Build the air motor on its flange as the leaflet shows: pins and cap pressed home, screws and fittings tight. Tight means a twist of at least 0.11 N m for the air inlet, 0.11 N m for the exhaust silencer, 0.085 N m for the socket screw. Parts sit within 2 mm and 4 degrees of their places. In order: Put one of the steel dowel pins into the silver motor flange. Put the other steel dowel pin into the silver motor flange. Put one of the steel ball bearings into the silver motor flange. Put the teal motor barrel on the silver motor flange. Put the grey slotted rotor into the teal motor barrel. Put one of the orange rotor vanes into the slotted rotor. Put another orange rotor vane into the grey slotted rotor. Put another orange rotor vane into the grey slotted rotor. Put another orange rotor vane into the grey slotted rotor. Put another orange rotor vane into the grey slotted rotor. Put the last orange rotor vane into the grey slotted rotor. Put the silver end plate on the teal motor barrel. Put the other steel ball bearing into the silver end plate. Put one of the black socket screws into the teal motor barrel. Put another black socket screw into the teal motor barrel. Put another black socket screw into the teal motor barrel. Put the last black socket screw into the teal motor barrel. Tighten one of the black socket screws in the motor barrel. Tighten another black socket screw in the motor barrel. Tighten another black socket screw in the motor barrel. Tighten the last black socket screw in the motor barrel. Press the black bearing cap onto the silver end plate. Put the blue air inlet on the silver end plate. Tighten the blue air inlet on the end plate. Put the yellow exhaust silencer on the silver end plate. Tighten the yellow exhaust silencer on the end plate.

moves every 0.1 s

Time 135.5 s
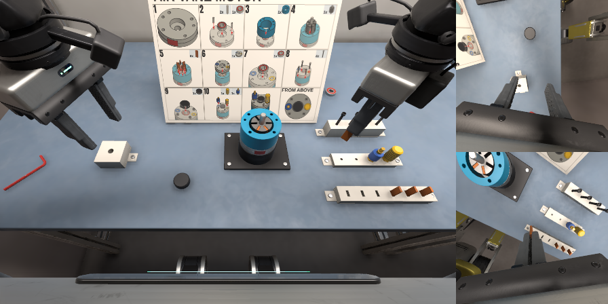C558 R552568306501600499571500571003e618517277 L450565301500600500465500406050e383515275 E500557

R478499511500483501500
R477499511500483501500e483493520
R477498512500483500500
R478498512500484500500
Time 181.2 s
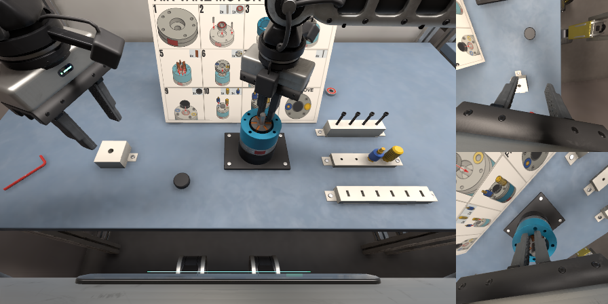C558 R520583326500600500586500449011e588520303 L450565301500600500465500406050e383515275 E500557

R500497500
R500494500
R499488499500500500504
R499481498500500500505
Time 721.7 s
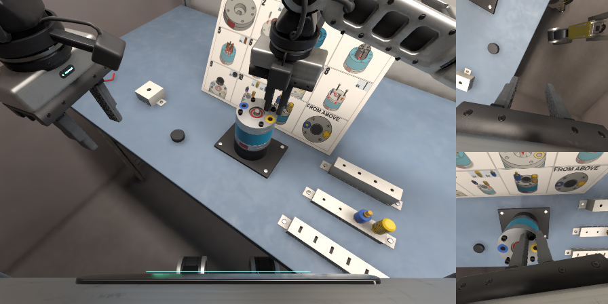C558 R522576323500600501593500463016e587539297 L448563298500600500464500407050e381514272 E500557

R499500500501473500500
R499500500500473500500
R500500500500472500500
R500500500501472500500
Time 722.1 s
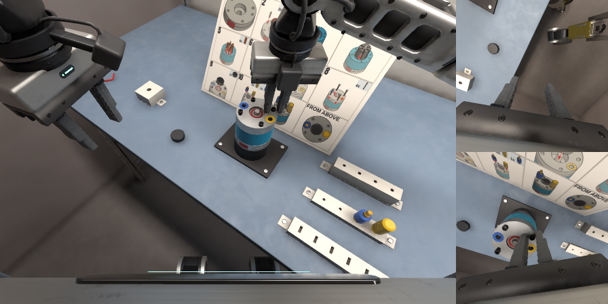C558 R521576323499600501600501505016e587538297 L448563298500600500464500407050e381514272 E500557

R500500500501473500500
R500500501500473499500
R500500501500473499500
R500500500500473500500
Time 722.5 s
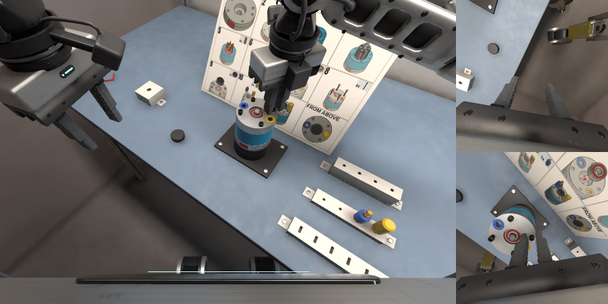C558 R521576323500600501589500545016e587537297 L448563298500600500464500407050e381514272 E500557

R500500499500472500500
R500500500500472500500
R500500500500473500500
R500500500501473500500
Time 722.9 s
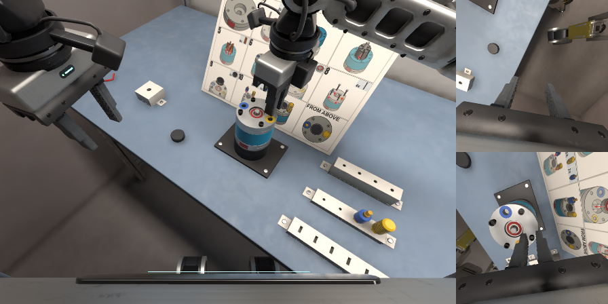C558 R521576323499600501563500577016e588537297 L448563298500600500464500407050e381514272 E500557

R500500500501473500500
R501500500500473500500
R501500500500473500500
R500500500500472500500
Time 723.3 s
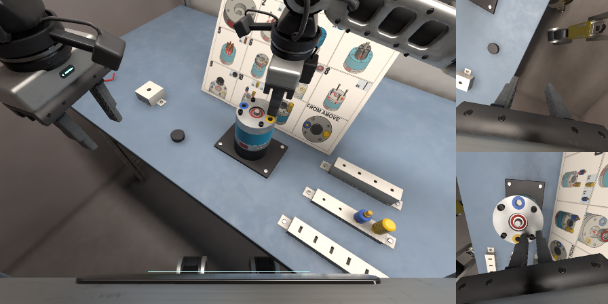C558 R522576323498600501527499596016e588536297 L448563298500600500464500407050e381514272 E500557

R500500499500472499500
R500500500501473499500
R500500500501473500500
R500500500500479500500
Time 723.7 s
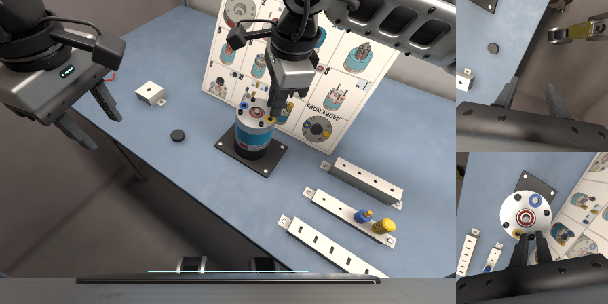C558 R522576323499600502485498599016e589535297 L448563298500600500464500407050e381514272 E500557

R499500500500490500500
hold
hold
hold
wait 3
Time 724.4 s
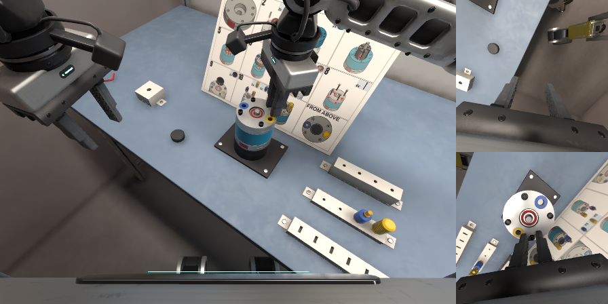C558 R521576323498600502476498597016e589535297 L448563298500600500464500407050e381514272 E500557

R500500500500500500484
hold
hold
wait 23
R500500501500507500500
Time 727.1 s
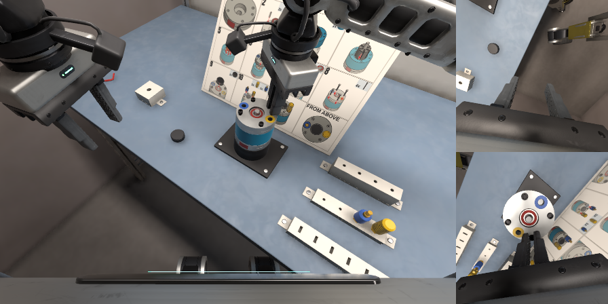C558 R521576322498600502476498597009e588535297 L448563298500600500464500407050e381514272 E500557

R500500501500520500500
R500500501500530500500
R500500500500528501500
R500500500500519501500
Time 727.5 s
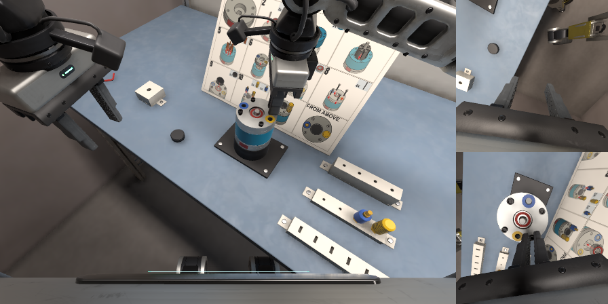C557 R525576327499600502513498599009e592537301 L451564303500600500463500407050e384514278 E500557

R500500500500513500500
R500500500500511500500
R500500500500511500500
R500500500500511500500
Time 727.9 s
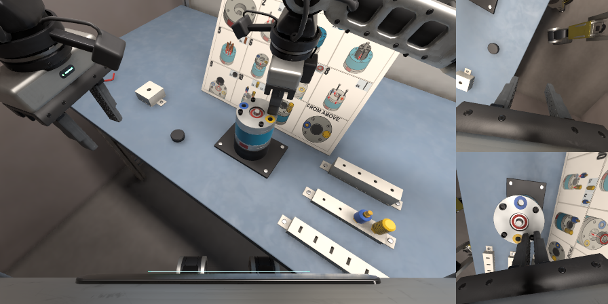C558 R521576323499600502530499596009e588536297 L448563298500600500464500407050e381514272 E500557

R500500500500510500500
R500500500500510500500
R500500500500511500500
R500500500499516500500
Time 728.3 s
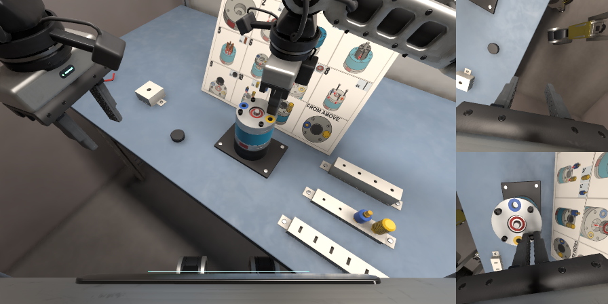C558 R521576323499600502545499590008e588536297 L448563298500600500464500407050e381514272 E500557

R500500500499524500500
R500500500500530500500
R500500500500533500500
R500500500500533501500
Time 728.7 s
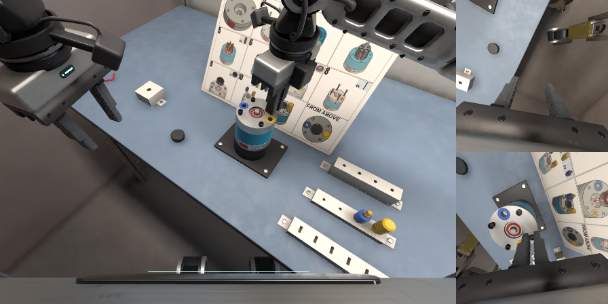C558 R521576323500600501577499564009e588537297 L448563298500600500464500407050e381514272 E500557

R500500500500533501500
R500500500500528500500
R500500500500519500500
R500500500500513500500
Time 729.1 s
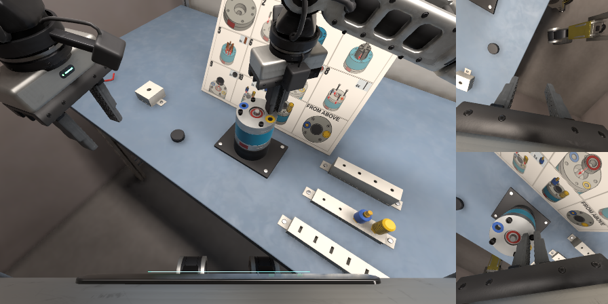C558 R521576323499600502596500528009e587538297 L448563298500600500464500407050e381514272 E500557

R500500500500511500500
R500500500499510500500
R500500500499510500500
R500500500500511500500
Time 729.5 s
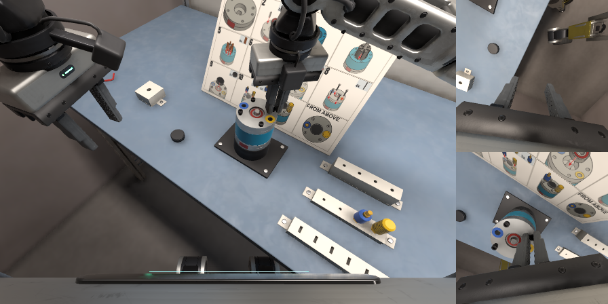C558 R521576323500600501599500512009e587538297 L448563298500600500464500407050e381514272 E500557

R500500500500511500500
R500500500500511500500
R500500500500508500500
hold
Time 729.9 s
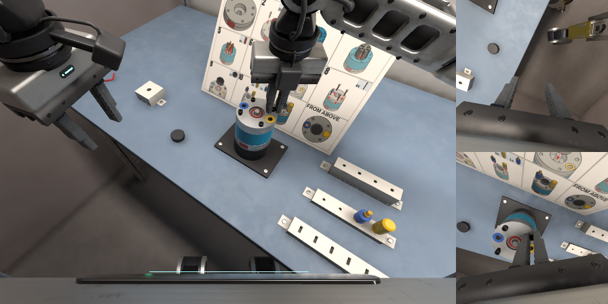C558 R521576323500600501600500497008e587539297 L448563298500600500464500407050e381514272 E500557

R500500500500501500500
hold
hold
R500500500500500500514
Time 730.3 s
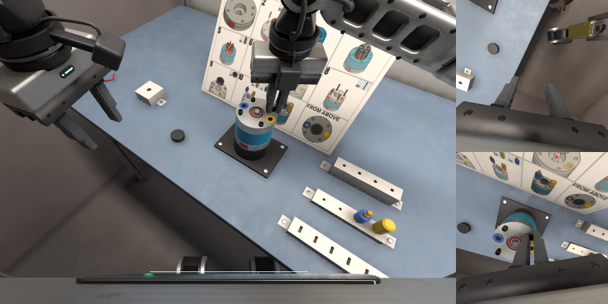C558 R521576323500600501600500496011e587539297 L448563298500600500464500407050e381514272 E500557

R500500500500500500508
hold
hold
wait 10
R500500500500500500484
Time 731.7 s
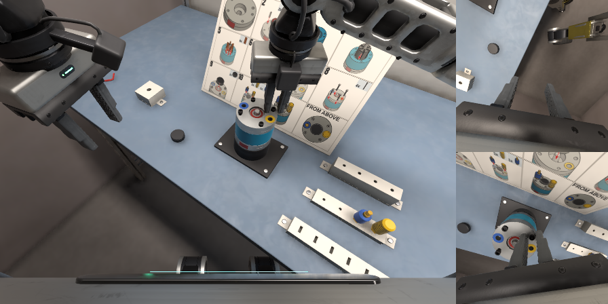C558 R521576323500600501600500496016e587539297 L448563298500600500464500407050e381514272 E500557

hold
hold
hold
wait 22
R500500500500503500500
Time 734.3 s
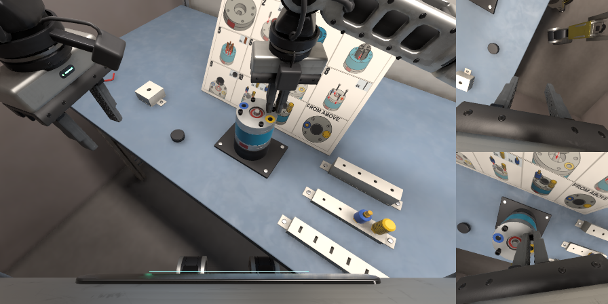C558 R521576323500600501600500496008e587539297 L448563298500600500464500407050e381514272 E500557

R500500500500507500500e502496500
R500500500500508500500
R500500500500508500500e503493500
R500500500500506500500
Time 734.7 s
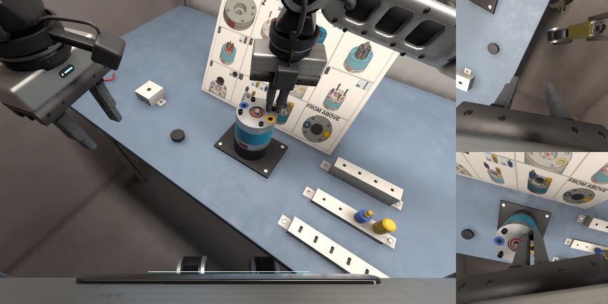C558 R521576323500600501599500485008e588536297 L448563298500600500464500407050e381514272 E500557

R500500500500504500500
R500500500500503500500
R500500500500503500500e502496500
R501500500500503500500
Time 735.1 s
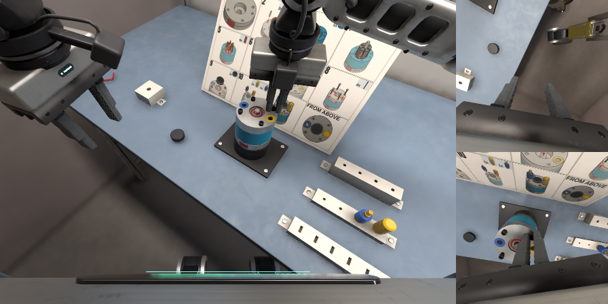C557 R525576327500600501598500479008e591535301 L451563303500600500463500407050e384514278 E500557

R501500500500503500500
R500500500500503500500
R500500500500503500500
R500500500500503500500e501495500
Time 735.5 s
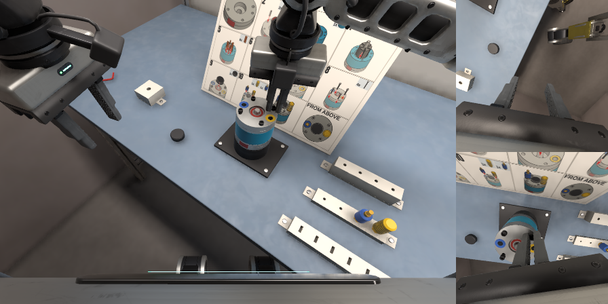C558 R521575323500600501597501477008e588534298 L448562298500600500464500407050e381513272 E500557

R500500500500503500500
R500500500500503500500
R500500500500503500500
R501500500500505500500
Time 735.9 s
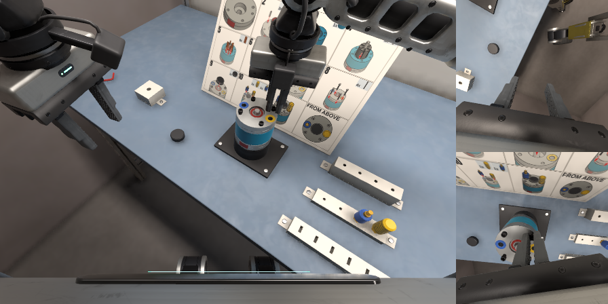C558 R521575323500600501596501472009e588533297 L448563298500600500464500407050e381513272 E500557

R501500500500507500500
R501500500500508500500
R500500501500508500500
R500500501500509500500
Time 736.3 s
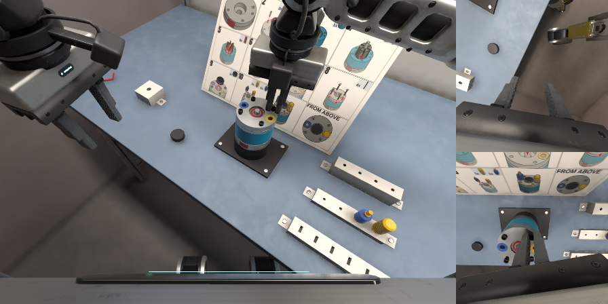C558 R522575323500600501592501461009e588534297 L448563298500600500464500407050e381513272 E500557

R500500501500508500500
R500500501500506500500
R500500501500504500500
R500500501500503500500
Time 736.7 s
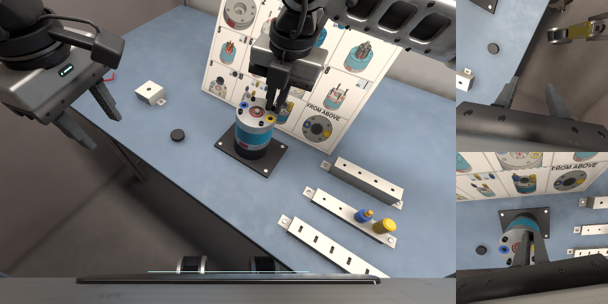C557 R525576327500600501588501453009e591534301 L451563303500600500463500407050e384514278 E500557

R500500501500503500500
R500500501500503500500
R500500501501503500500
hold
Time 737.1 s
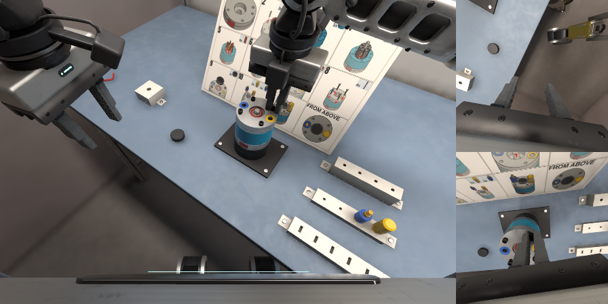C557 R525576327500600501586501450009e591534301 L451563303500600500463500407050e384514278 E500557

hold
hold
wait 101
R500500500500506501500
R500500500500511501500
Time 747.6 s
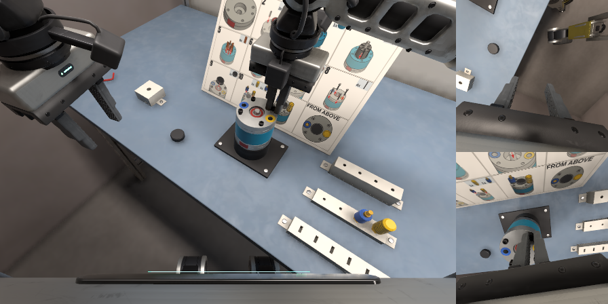C558 R522575323499600501584501446009e588534297 L448563298500600500464500407050e381513272 E500557

R500500500500499500500
hold
hold
hold
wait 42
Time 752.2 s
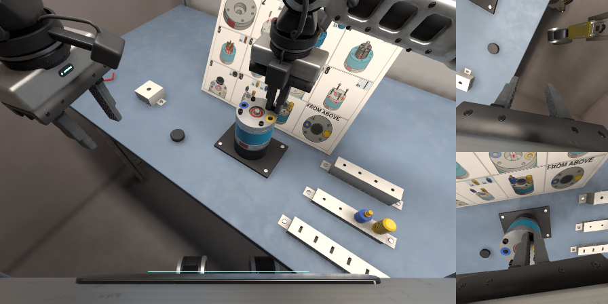C558 R522575323500600501586501448009e588534297 L448563298500600500464500407050e381513272 E500557

R500500500500506500500
R500500499500511500500
R500500500500514500500
R500500500500513500500
